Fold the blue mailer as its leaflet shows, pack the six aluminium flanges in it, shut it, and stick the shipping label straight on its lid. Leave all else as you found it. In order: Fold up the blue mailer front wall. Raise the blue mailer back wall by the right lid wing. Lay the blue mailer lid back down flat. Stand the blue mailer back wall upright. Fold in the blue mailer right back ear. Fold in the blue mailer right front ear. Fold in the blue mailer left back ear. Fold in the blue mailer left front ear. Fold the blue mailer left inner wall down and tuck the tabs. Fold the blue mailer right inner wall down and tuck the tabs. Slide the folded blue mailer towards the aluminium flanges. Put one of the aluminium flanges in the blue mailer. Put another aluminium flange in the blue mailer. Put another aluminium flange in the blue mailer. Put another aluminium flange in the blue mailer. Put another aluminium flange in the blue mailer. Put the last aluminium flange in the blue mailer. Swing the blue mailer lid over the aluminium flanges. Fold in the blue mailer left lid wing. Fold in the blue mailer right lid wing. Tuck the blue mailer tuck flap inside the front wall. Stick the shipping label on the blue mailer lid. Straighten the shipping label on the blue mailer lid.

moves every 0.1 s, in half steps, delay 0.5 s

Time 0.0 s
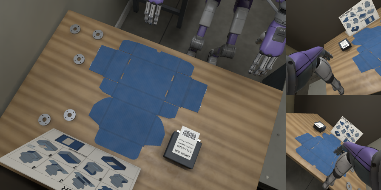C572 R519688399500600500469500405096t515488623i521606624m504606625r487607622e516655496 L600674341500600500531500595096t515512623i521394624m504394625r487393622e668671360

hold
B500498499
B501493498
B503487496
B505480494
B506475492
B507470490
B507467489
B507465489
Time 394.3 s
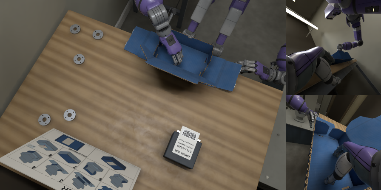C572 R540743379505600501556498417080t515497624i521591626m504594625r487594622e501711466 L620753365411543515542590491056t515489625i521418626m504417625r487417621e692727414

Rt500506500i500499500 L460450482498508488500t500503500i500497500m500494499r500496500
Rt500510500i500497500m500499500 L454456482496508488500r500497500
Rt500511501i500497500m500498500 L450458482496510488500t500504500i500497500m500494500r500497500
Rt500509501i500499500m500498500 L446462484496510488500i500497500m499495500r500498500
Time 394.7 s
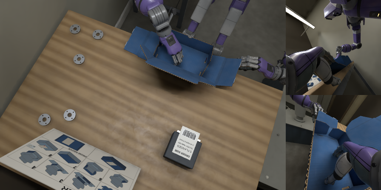C572 R540743379505600501556498417081t515497624i521592626m504594625r487594622e501711466 L617741363415549521547587486059t515490625i521416626m504417625r487416621e698721411

Rt500507501i500501500m500498500 L444464486496508488500m499495500r500498500
Rt500506501i500502500m500499501 L442466492496508490500
Rt500505501i500502500 L440466496496508490500m500498501
Ri500502500 L440474500496508488500m500500501
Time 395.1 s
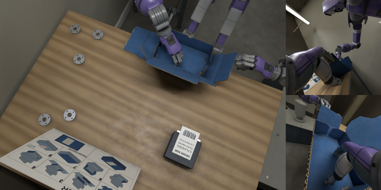C572 R540743379505600501556498417080t515497624i521591626m504594625r487594622e501711466 L609731360422557525554582481065t515493625i521413626m504412624r487412621e698717401

Rt500504501 L440482506496508488500
L444490510496506492500m500501500e470496468
L454496514498502496500m500501500
L468500514498500496500m500502500
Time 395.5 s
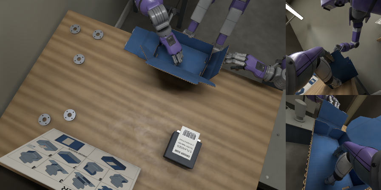C572 R540743379505600501556498417081t515497624i521592626m504594625r487594622e501711466 L596722358430565529560576474071t515495625i521411626m504408625r487410621e691715387

L478502510i500500499
Rt500505501 L488502506
L494502502m500501500
Rt500506501
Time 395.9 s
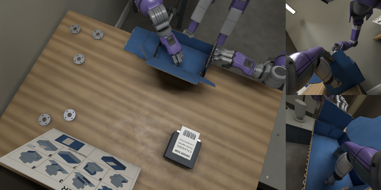C572 R540743379505600501556498417081t515497624i521593626m504594625r487594622e501711466 L584720360436570531563571469070t515495625i521411626m504409625r487410621e685714380

Ri500499500 Li500499500
Rt500507501 L496502500i500498500
L490506502498500496500
L482512506496500492500
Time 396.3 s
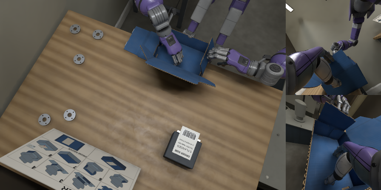C572 R540743379505600501556498417081t515497624i521593626m504593625r487594622e501711466 L582720361437571530564570469069t515495625i521412625m504411625r487410621e684714380

L474514510496500490500
L470516514494500486500t500501500i500501501
L472516512492500484500t500500499
Rt500506501 L478514508492500484500t500499499i500503500m500500501r500502500
L482512506494500486500t501497500i500503500m500501500
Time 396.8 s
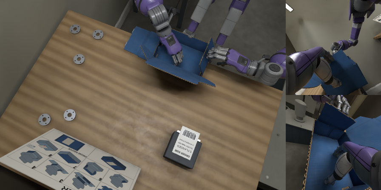C572 R540743379505600501556498417081t515497624i521592626m504594625r487594622e501711466 L581720362437572530565570469069t515495625i521411625m504411625r487410621e683714379

L484512506494500484500t501491501i500506500m500504500r500502500
L486510504492500484500t500499500i500501500m500501500
L488510504492500484500t500501500r500502500
L490510504492500486500t500502500i500499500
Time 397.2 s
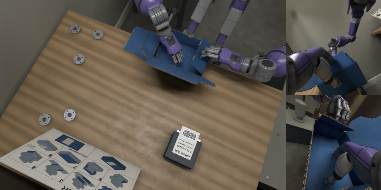C572 R540743379505600501556498417081t515497624i521592626m504594625r487594622e501711466 L576723364444579527571562466069t515495625i521410626m504412625r487410621e680714377

L492510504492500486500t500499500m500500501r500503500
L494512502494500484500t500494500i500503500m500502500
L494512500494500484500t500490500i500506500m500503500r500502500
L496514500492500484500t501485499i500509500m500505500
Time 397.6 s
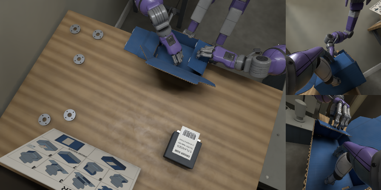C572 R540743379505600501556498417081t515497624i521592626m504594625r487594622e501711466 L573726365453586522577552463059t515489625i521415626m504416625r487412621e678712373

L496514500492500484500t500491499i500506500r500506500
L496516500492500484500t500494500i500504500r500508500e488488484
L494516500494500486500t500498500i500501500m500502500r500505500
L494516500494500486500t501500500i500499500m500499500r500498500
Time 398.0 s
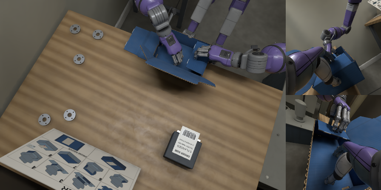C572 R540743379505600501556498417081t515497624i521592626m504594625r487594622e501711466 L572728366464592517583540460058t515489624i521416626m504415625r487415621e675709370

L496514498494500484500t500501500i500501500m500502500r500499500
L498516498492500484500m500503500r500499500
L498514498492500484500t500498500i500502500m500501500r500503500
L500512498494500486500t500493499i500504499m500501500r500504500
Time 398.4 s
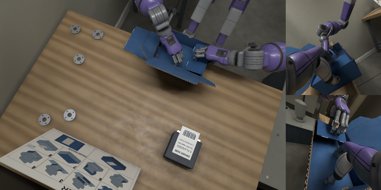C572 R540743379505600501556498417081t515497624i521592626m504594625r487594622e501711466 L572730366473596512586529458049t515484624i521420626m504418625r487420621e673708367

L500510498494500488500
L500510498496500492500t500493500i500504500m500502500r500504500
L500506498498500494500t500495500i500504500
Li500505500m500502500r500503500
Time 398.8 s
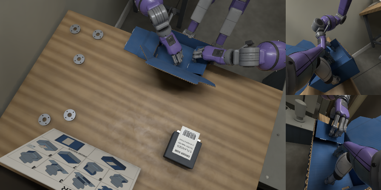C572 R540743379505600501556498417081t515497624i521592626m504594625r487594622e501711466 L572733366484598507589518457049t515485624i521421626m504420625r487421621e670706365

Lt500495499m500503500r500503500
Li500505500
Lt500497500r500501500
Lt500498500i500503500
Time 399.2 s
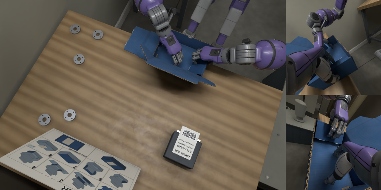C572 R540743379505600501556498417081t515497624i521592626m504594625r487594622e501711466 L573735366492600503590508457043t515480624i521423625m504421625r487425621e667705364

Lt500499500i499502500m500499500
Lt500499500i500501500
Rt500507500 L498504500500500498500m500499500
L498504500498500498500t500499500i500501500m500502500
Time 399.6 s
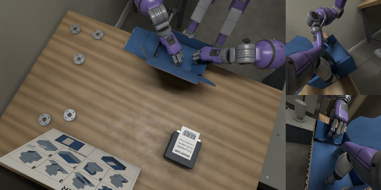C572 R540743379505600501556498417081t515497624i521592626m504594625r487594622e501711466 L573735366494600503590507457039t515478624i521425625m504424625r487427622e667705363

Rt500507501 L500504498498500496500t500499500m500503500
Rt500506501 L500504498t500501500r500499500
Rt500505501i500501500 L500506498498500496500t500498500i500503500m501500500r500503500
Rt500504501 Lt500493499i500505499m500501500
L500504498498500496500
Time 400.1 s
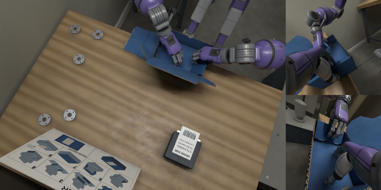C572 R540743379505600501556498417081t515497624i521592626m504594625r487594622e501711466 L573735366494600502590506457040t515479624i521425626m504423625r487427622e666705363

L502504498t500493499i500505499m500502500
Rt500504501 L502504496500500496500t501493499r500502499
Rt500505501 L502506496t501492498i500506499m500502499
Rt500506501i500499500 L502504496498500498500t501492498i500507499m500503499r500503499
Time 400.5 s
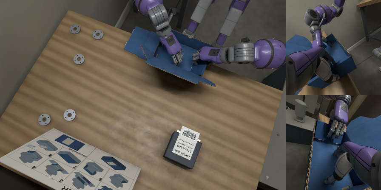C572 R540743379505600501556498417081t515497624i521593626m504594625r487594622e501711466 L573736366497600501590504457038t515479624i521426626m504425625r487428622e666705363

Rt500507501 L502504496498500498500t501492498i500508499m500503499r500502500
Rt500508501i500498500m500499500 L504504494t500492499
L506504494t500492499i500508499m500502500r500502500
L508504494t500491498i499509498m500503500
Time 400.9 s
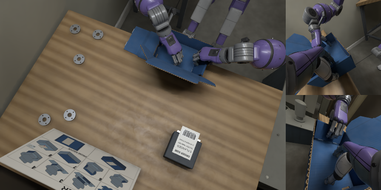C572 R540743379505600501556498417081t515497624i521593626m504594625r487594622e501711466 L574736365499600501590501457033t515474624i521428625m504426625r487429621e666705363

Rt500506501i500501500 L508502496t500492498i499510498m500504500
Rm500499501 L504502496t501492498i499511497m500504499r500502500
Rt500505501 Lt501491498i500513497m500504499
Ri500501500 Lt501490497i500514496m500505499r501503499
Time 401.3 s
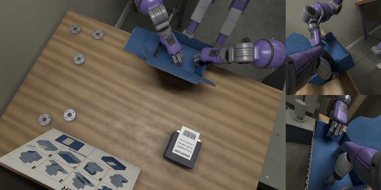C572 R540743379505600501556498417080t515498624i521591626m504594625r487594622e501711466 L575737365500600500590500457023t516468623i521431625m504429624r487431621e666704363

Lt501489497i500515496m500505499r501504499
Rt500507500i500499500 Lt501487496i499516496m500506499
Rt500509500i500498500m500498500 Lt501486495i499516495m500506498
Rt500510501 Lt502485495i499517495m500506498
Rt500508501m500498500 Lt502484494m500506498
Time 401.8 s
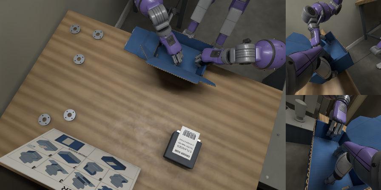C572 R540743379505600501556498417081t515498624i521592626m504594625r487594622e501711466 L576737364500600500590500457018t515465622i521433625m504432624r487433621e667704363

Rt500506501i500501500 Lt502482493i500518494m500507498
Rt500505501m500499501
Ri500502500 Lt502480493i499519494m501508498r500504499
Rt500504501
Lt502479491i499520493m500508497
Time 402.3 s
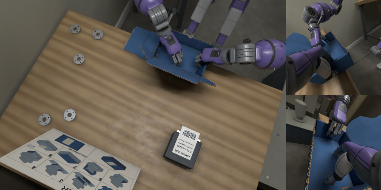C572 R540743379505600501556498417080t515498624i521591626m504594625r487594622e501711466 L576737364499600500590500457017t515465623i521434625m504433625r488434621e667704363

Rt500503501i500501500
hold
Rt500505501
Rt500507501i500498500m500499500
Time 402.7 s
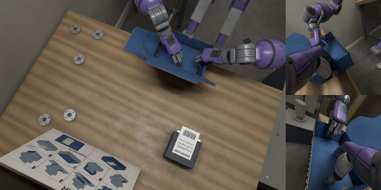C572 R540743379505600501556498417081t515497624i521592626m504594625r487594622e501711466 L576737364499600500590501457016t515464623i522434625m504434625r488434621e667704363

Rt500511501i500496500m500498500
hold
hold
Rt500508501i500501500m500498501
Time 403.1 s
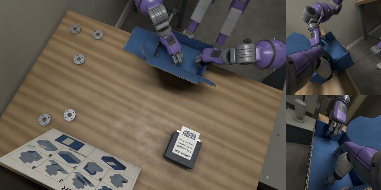C572 R540743379505600501556498417081t515497624i521593626m504594625r487594622e501711466 L576737364500600500590500457014t516464622i522435625m504435624r488435621e667704363

Rt500506501i500502500m500499501
Rt500505501i500503500
hold
Lt502481492r500503499
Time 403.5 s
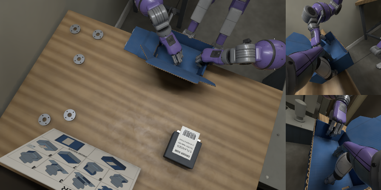C572 R540743379505600501556498417079t515498624i521590626m504594625r487594622e501711466 L576737364500600500590500457013t516463622i522436625m504435624r488435621e667704363

R500522504t500507500i500499500
Rt500510501i500497500m500498500
Lt502479492i498519493m501508497
Rt500508501i500499500m500498500
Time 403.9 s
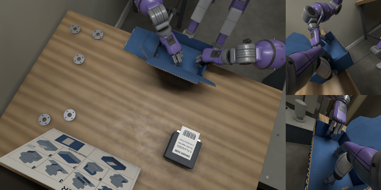C572 R540743379505600501556498417080t515498624i521591626m504594625r487594622e501711466 L576737364500600500590500457012t516463622i522436625m504435624r488436621e667704363

Rt500506501i500501500
Ri500502500m500499501
Rt500505501i500502500
Rt500504501i500502500
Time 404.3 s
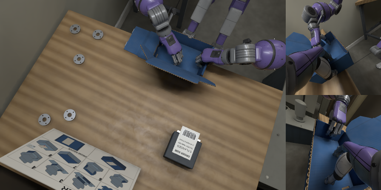C572 R540743379505600501556498417080t515498624i521591626m504594625r487594622e501711466 L576737364500600500590500457012t516463622i522437625m504436624r488436620e667704363

hold
Rt501505500
Rt501509501i500498500m500499500
Rt501511501i500497500m500498500
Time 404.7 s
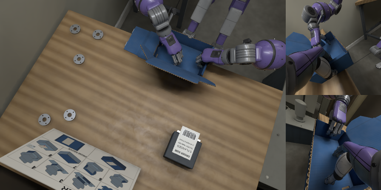C572 R540743379505600501556498417080t515498624i521591626m504594625r487594622e501711466 L577737364500600500590500457009t515462622i520439624m504438623r488437620e668704363

Rt501509501i500498500
Rt501507501i500501500m500498500
Rt500505501i500502500m500499501 Lt502483493i500514495m500505498
Rt500504501i500502500 L494502500t501493498i500505499m500501500
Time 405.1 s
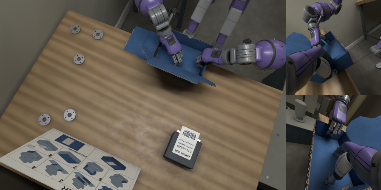C572 R540743379505600501556498417081t515497624i521593626m504594625r487594622e501711466 L577737364500600500590500457007t515461622i520440624m505439623r488438620e668704363

Ri500502500 L492506502t500501500i500499500m500499500r500499500
L492510502t500501500i500498500m500498500r500498500
Rt501506501i500499500 L494514502t500501500i500497500m500497500r500497500
Rt501509501i500497500m500499500 L494514502t500501499i500496500m500496500r500497500
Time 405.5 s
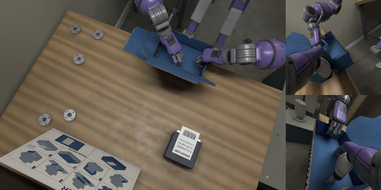C572 R540743379505600501556498417080t515498624i521591626m504594625r487594622e501711466 L577737364500600500590500457006t515461622i520441624m505440623r488438620e668704363

Rt501510501 L496514502t500503499i500495500m500495500r500495500
Rt501509501 L496516500t500509501i500494501m500494502r500495501
Rt501507501i500501500 L498516500t500510501i500495501m500496502
Rt501506501 L498510498i501496501r500498501
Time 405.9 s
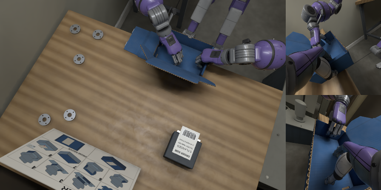C572 R540743379505600501556498417081t514497624i521593626m504594625r487594622e501711466 L576738364500600500590500457011t515465623i520440624m505439623r488437620e667705363

Rt500505501i500502500m500499501 Lt500503501m500499501r500499501
Rt500504501
hold
Rt501508501i500499500 Lt500498500i500502500m500502500r500501500
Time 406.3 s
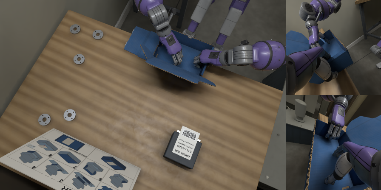C572 R540743379505600501556498418079t515498624i521590626m504595625r487594622e501711466 L575741364500600500590500457023t515471623i520433625m504432624r488432620e667706364

Rt501511501i500497500m500498500 Lt500497500i500501500m500501500r500505500
Rt501512501 L500500500t501489498i500506499m500503499r500506500
Rt501511501 L502500498t500496500i500504500m500504500r500503500
Rt501509500 Lt500496500i500504500m500505500r500505500
Rt500507501i500502500m500498501 L502502496t500499501i500503501r500505500
Rt500506501 Lt500497500i500504500m500505500
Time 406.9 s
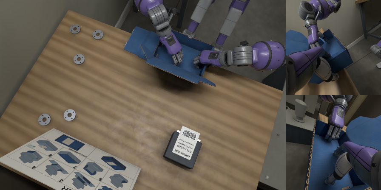C572 R540743379505600501556498417080t515498625i521592626m504594625r487594622e501711466 L575741364500600500590500457029t515475624i521432625m504432625r488431621e667706364

Rt500505501i500503500m500499501 L502502498t500496500i500505500m500505500r500505500
Rt500504500 Lt500496500i500506500m500505500r500505500
Lt500496500i500505500m500505500r500501500
Rt500505501 Lt500496500i500500499m499500500r500499499
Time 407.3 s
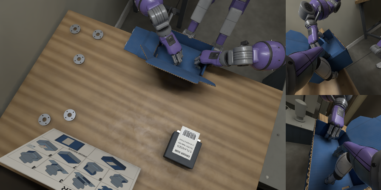C572 R540743379505600501557498418079t515498624i521589626m504595625r487594622e501711466 L576741364500600500590500457019t515470624i521436625m504435625r488436622e667706364

Lt500494498i500505498m500502499r500502499
Rt500504501 Lt502483494i499512496m500505497r500503499
Lt503474488i499519493m501510495r500504499
Rt501506501i500499500 Lt503472487i498519492m500510495r501505498
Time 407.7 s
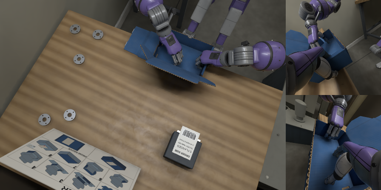C572 R540743379505600501556498418081t515498624i521592626m504594625r487594622e501711466 L576741364500600500590500457010t515466624i521440626m504440626r488441622e668706364

Rm500499500 Li498518492m500509496
Lt503473487
hold
Lr500503499
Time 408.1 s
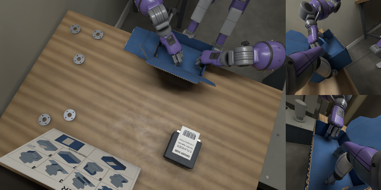C572 R540743379505600501556498417081t515498624i521592626m504594625r487594622e501711466 L576741364500600500590500457006t515463624i521443625m504442625r487442622e668706364

Rt501505501i500501500
L498504496
L498508496
Rt501506501i500499500 L498512498
Rt501507501 L498514498
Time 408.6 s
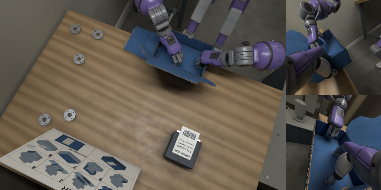C572 R540743379505600501556498417080t515498624i521592626m504594625r487594622e501711466 L577742364500600500590500456004t514462624i518443625m503443625r488442621e668706364

Rt501508501
Rt501507501
hold
hold
Rt501506501
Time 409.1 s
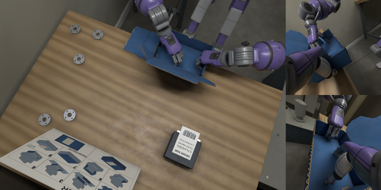C572 R540743379505600501556498417080t514498624i521592626m504594625r487594622e501711466 L576742364499600500590500457004t514462623i518444625m504443624r487443621e668706364

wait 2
L498512496t502483494i501511496m501505499r500502499
Lt500497499i500502499m500501499r500501500
L498510496t500501500i500499500m500499500r500499500
Li499500500m499500500
Li500499500m500499500r500499500
L500502498t500501500i500499500m500499500r500498500
Lt500506500i500494500m500493500r500494500
Lt500514500i501487500m500486500r500488500
Li501484499r500490500
Li503491500m501493500r500493500
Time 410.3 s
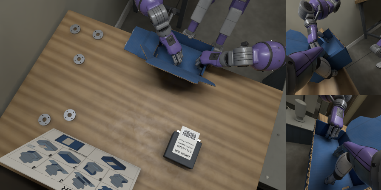C572 R540743379505600501556498417080t515498624i521592626m504594625r487594622e501711466 L576742364500600500590500457007t515464624i518442625m503442625r487442621e668706364

Lt500503500i502498500r500497500
L498500500
L498490500i501502500
L496474500
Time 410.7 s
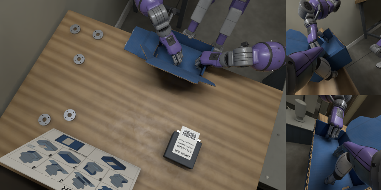C572 R540743379505600501556498417080t515498624i521592626m504594625r487594622e501711466 L576743364500600500590500457019t514470624i518436625m503435625r487436621e668706364

L496456496500500498500
L496444494t501498500i500501500m500502500r500501500
L496440494t501496500i500502500m500501500
L498442492t500499500i500501500
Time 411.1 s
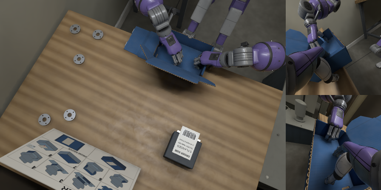C572 R540743379505600501556498417080t515498624i521592626m504594625r487594622e501711466 L576742364500600500590500457035t514478624i520428625m504428625r487428621e668706364

L498446490t500498500i500501500r500503500
L498456488t501490498i500506499m500503500r500505500
L500474488t500497500i500504500m500504500r500504500
L500494488t500498501r500504500
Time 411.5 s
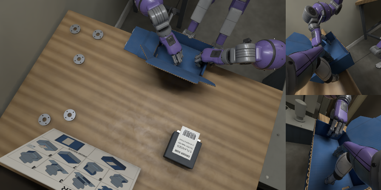C572 R540743379505600501556498417080t515498624i521592626m504594625r487594622e501711466 L576734363501600500590499457034t515478624i521429625m504428625r487428621e666703362

L500500490t499500502i500502501m500504501r500504500
Lt500498501i500503501m500504501r500504500
Lt500496500i500504500m500504500r500504500
Lt500494500i500506500m500506500r500504500
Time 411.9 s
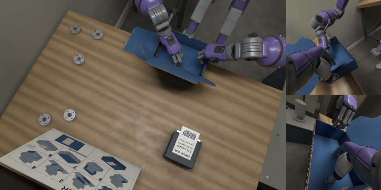C572 R540743379505600501556498417080t515498624i521592626m504594625r487594622e501711466 L576722362501600500590499457028t515474624i521431625m504430625r487432621e664699359

Li500506500m500506500r500504500
Lt500495500i500505500m500505500r500504500
Lt500494500i500506500m500506500r500504500
Lt500494500i500506500m500506500r500504500
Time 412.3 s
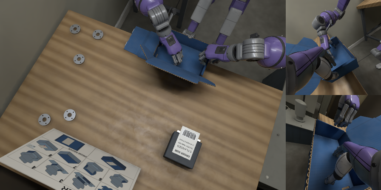C572 R540743379505600501556498417080t515498624i521592626m504594625r487594622e501711466 L576721360501600500590499457021t515471625i521435626m504435626r487437621e664698359

L498502498t500494500i500506500m500506500r500505500
L498504500t500494498i500505498m500503499r500505500
L498506500t501483493i499511495m500505497
L498508500t503472487i498517492m500508496
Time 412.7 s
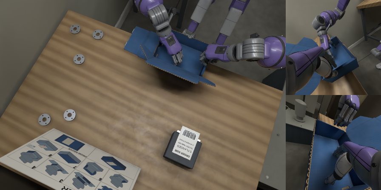C572 R540743379505600501556498417080t515498624i521592626m504594625r487594622e501711466 L576721360501600500590499457008t515465625i521442626m504442626r487442621e664698359

L498508500500498502500t504470485i498519492m500509496
Lm501508496
L500502500502500500500
Lt505479490i498516493m501506497
